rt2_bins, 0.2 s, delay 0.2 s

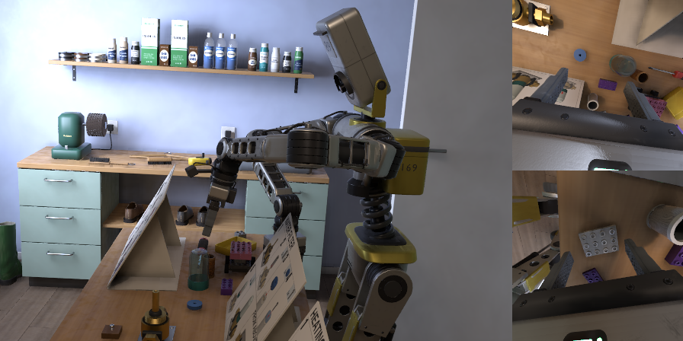R 267 106 44, 0 0 -100, 94 34 0, 83. L 480 176 213, 24 -1 -97, -4 -100 0, 90. Base. Camera 461 1596 706, -7 -97 -23, -100 5 6

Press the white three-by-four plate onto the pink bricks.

0 129 129 122 128 128 128 56 128 128 128 128 128 128 46 128 128 128
